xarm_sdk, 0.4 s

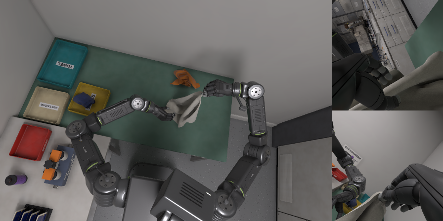R 516 -114 453, -7 64 -77, -3 77 64, 0, tips 17 40 105, 13 51 107, 4 37 104, -11 39 102, -24 40 92. L 476 13 236, 53 -70 -48, 80 60 1, 30, tips 13 -19 104, 18 -61 105, 4 -61 105, -10 -61 102, -23 -63 92. Base. Camera 156 92 1213, 31 -6 -95, 15 -98 11
right.set_servo_cartesian([516.4, -114.2, 452.7, 140.0, -1.9, -176.0])
right.set_gripper_position(0)
right.move_thumb(16.9, 40.3, 104.6)
right.move_index(13.4, 50.7, 107.2)
right.move_middle(4.1, 36.9, 104.5)
right.move_ring(-11.0, 38.6, 102.1)
right.move_little(-23.6, 40.0, 92.0)
left.set_servo_cartesian([475.8, 12.8, 236.3, 178.7, 61.0, 125.7])
left.set_gripper_position(312)
left.move_thumb(12.8, -18.9, 103.8)
left.move_index(17.6, -61.1, 104.7)
left.move_middle(3.6, -61.0, 104.9)
left.move_ring(-10.3, -61.3, 102.0)
left.move_little(-23.0, -63.0, 91.7)
base.move(0.0, 0.0, 0.0)

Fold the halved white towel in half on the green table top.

right.set_servo_cartesian([516.2, -114.2, 452.9, 139.9, -1.9, -176.0])
right.move_thumb(15.3, 63.1, 94.3)
right.move_index(16.1, 30.7, 100.4)
right.move_middle(3.8, 32.4, 102.2)
right.move_ring(-11.0, 39.4, 102.0)
right.move_little(-23.6, 40.8, 92.0)
left.set_servo_cartesian([467.3, -11.0, 232.1, 170.1, 65.4, 109.5])
left.set_gripper_position(303)
left.move_thumb(12.8, -17.6, 103.9)
left.move_index(17.6, -60.4, 106.0)
left.move_middle(3.6, -60.8, 105.0)
left.move_ring(-10.3, -61.1, 101.9)
left.move_little(-23.0, -62.9, 91.7)
base.move(-0.1, 0.1, 0.0)
